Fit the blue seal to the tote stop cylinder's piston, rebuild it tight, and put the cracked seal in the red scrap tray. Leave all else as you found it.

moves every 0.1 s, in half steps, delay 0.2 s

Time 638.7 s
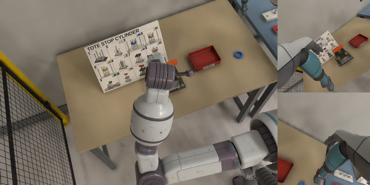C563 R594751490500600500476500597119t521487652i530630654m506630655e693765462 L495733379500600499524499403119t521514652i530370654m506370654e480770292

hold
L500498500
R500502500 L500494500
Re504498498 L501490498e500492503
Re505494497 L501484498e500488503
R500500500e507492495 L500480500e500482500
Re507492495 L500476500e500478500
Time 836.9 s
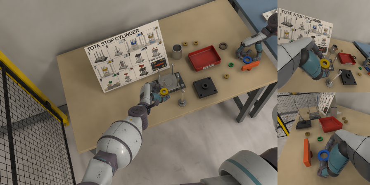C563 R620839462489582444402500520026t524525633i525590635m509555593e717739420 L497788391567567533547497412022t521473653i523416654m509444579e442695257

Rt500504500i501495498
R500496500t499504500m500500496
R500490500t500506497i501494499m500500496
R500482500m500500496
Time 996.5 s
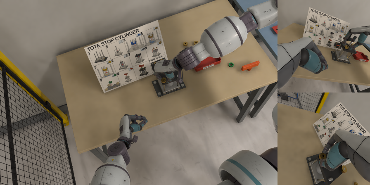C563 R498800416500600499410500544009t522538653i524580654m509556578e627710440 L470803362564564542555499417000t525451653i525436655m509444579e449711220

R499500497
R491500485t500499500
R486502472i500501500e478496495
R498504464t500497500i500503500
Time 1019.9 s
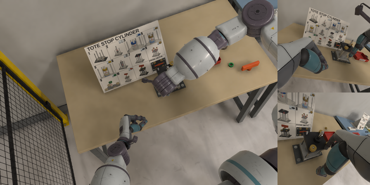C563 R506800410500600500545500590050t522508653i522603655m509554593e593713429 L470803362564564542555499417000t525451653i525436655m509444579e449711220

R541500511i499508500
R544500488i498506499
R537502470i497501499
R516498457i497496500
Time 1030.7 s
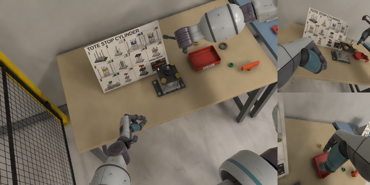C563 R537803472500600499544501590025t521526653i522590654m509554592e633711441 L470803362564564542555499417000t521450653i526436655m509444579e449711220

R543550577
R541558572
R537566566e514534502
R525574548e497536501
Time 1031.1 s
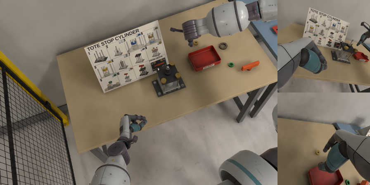C563 R545812487500600499544501590026t521526653i522590654m509554592e639717442 L470803362564564542555499417000t521450653i526436655m509444579e449711220

R513568530
R505544513
hold
hold
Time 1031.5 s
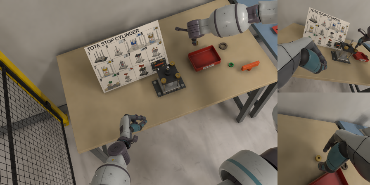C563 R550827496500600499544501590026t521526653i522590654m509554592e638724442 L470803362564564542555499417000t521450653i526436655m509444579e449711220

R499500497
R500504500
R499516502
R498528504502500501500
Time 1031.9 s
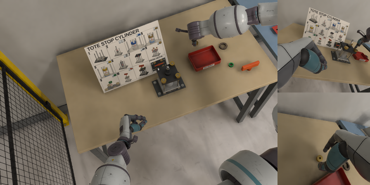C563 R550827496500600500544500590026t521526653i522590654m509554592e638724442 L470803362564564542555499417000t521450653i526436655m509444579e449711220

R499530502
R500524500
R500512500
hold
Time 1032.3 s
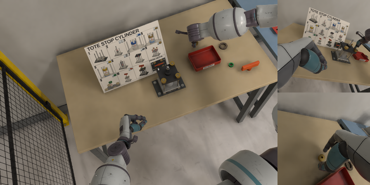C563 R550832497500600500544500590026t521526653i522590654m509554592e637728442 L470803362564564542555499417000t521450653i526436655m509444579e449711220

hold
R502500501
hold
hold
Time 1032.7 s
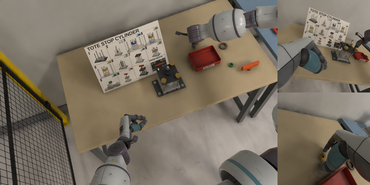C563 R550833497499600500544500590026t521526653i522590654m509554592e637728442 L470803362564564542555499417000t521450653i526436655m509444579e449711220

hold
R502500501
hold
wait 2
R500502500t500504500i500498500
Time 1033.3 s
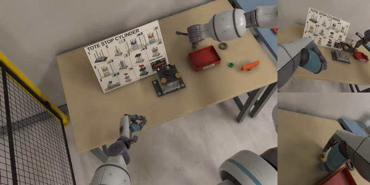C563 R550833497499600500544500590026t521526653i522590654m509554592e637728442 L470803362564564542555499417000t521450653i526436655m509444579e449711220

Rt500507500i500494500
R500502500t500510500i501491500
Rt500511500i501490500
Rt500510500i501489500
Rt500500499i500499500
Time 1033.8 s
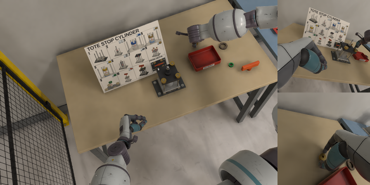C563 R550834497499600500544500590010t521537653i523581655m509554592e637728442 L470803362564564542555499417000t521450653i526436655m509444579e449711220

Rt501503498i501497498m500500498
Rt501508497i501492497m500499496
R500494500t501510498i501491498e496490500
R500486500i501491498m500500496
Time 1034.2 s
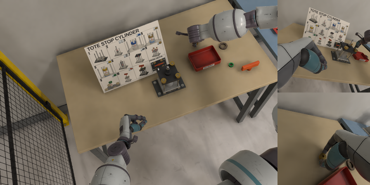C563 R550834497499600500544500590009t522537652i523580654m509554591e637728442 L470803362564564542555499417000t521450653i526436655m509444579e449711220

R500482500i501491498m500500496
R502484501t500510498i501490498m500500496
R500480500m500500496
R498476499i502489497m500500496
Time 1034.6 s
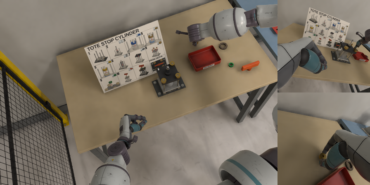C563 R550831497499600501544500590008t522538653i523579654m509554585e638726442 L470803362564564542555499417000t521450653i526436655m509444579e449711220

R494468493
R488458488m500501497
R477444477e491466501
R466436464e483462499
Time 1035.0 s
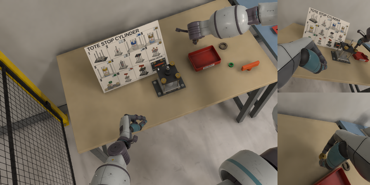C563 R549824496499600501544500590008t521537653i524579654m509554581e639723442 L470803362564564542555499417000t521450653i526436655m509444579e449711220

R451434451t501511497m500501498e473464497
R444434443e463466495
R439442439e453468493
R434446435
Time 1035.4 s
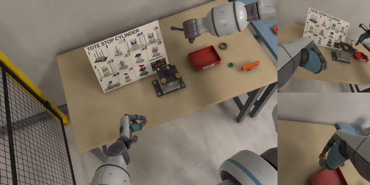C563 R540810486499600501544500590009t521538653i524579654m509556579e634715441 L470803362564564542555499417000t521450653i526436655m509444579e449711220

R434454431
R433456428e442482488
R431462427e435482485
R429466426e432484482
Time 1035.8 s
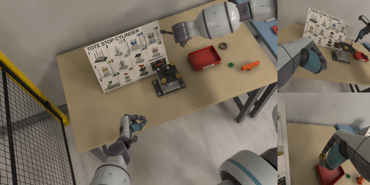C563 R524798469499600501544500590009t521538653i524579654m509556578e623710439 L470803362564564542555499417000t521450653i526436655m509444579e449711220

R427468426e432488480
R427472427e431490477
R427478426e429494474
R426480423e426496471
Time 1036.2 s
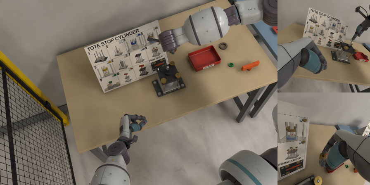C563 R511793455499600501544500590009t521538653i524579654m509556578e609707435 L470803362564564542555499417000t521450653i526436655m509444579e449711220

R428490424e425502468
R434504431e431510468
R449520450e446518475
R469534470e463526484
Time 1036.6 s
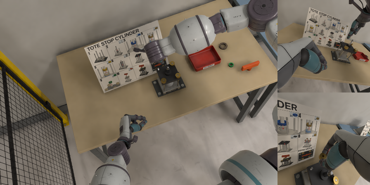C563 R496790439500600501544500590009t521538653i524579654m509556578e593708428 L470803362564564542555499417000t521450653i526436655m509444579e449711220

R488528486e483516493
R497510497
hold
hold
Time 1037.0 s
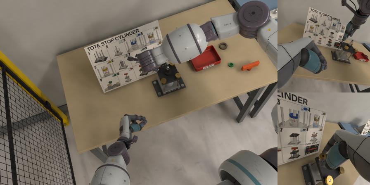C563 R491795435499600501545500590009t521538653i524579654m509556578e588711426 L470803362564564542555499417000t521450653i526436655m509444579e449711220

hold
hold
Rt502511497
hold
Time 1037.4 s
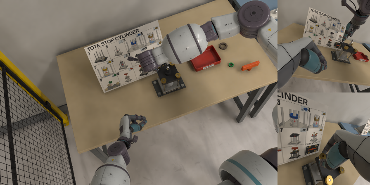C563 R491796435499600500544500590009t521538653i524579654m509556578e588711426 L470803362564564542555499417000t521450653i526436655m509444579e449711220

R500498500
hold
hold
hold
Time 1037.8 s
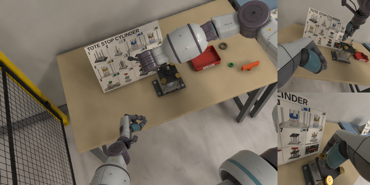C563 R491795435499600500544500590009t522538653i524579654m509556578e588711426 L470803362564564542555499417000t521450653i526436655m509444579e449711220

R503502499
R504504500498500499500
R504506500
R502506501
R500508500
R500508500
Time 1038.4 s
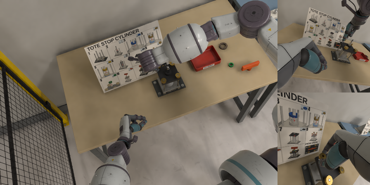C563 R492796435500600500544500590009t522538653i524579654m509556578e589711426 L470803362564564542555499417000t521450653i526436655m509444579e449711220

R500506500
hold
hold
R500500500
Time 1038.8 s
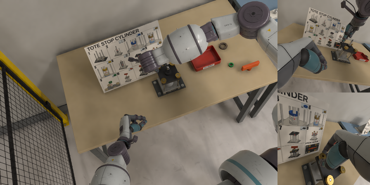C563 R492798435500600500544501590009t522538653i524579654m509556578e589712426 L470803362564564542555499417000t521450653i526436655m509444579e449711220

hold
R500508500
R499514502
hold
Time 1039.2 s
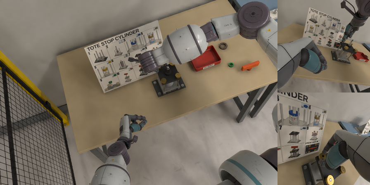C563 R492798435500600500544500590009t522538653i524579654m509556578e589713426 L470803362564564542555499417000t521450653i526436655m509444579e449711220

R500504500
hold
hold
Rt501508498i501493498
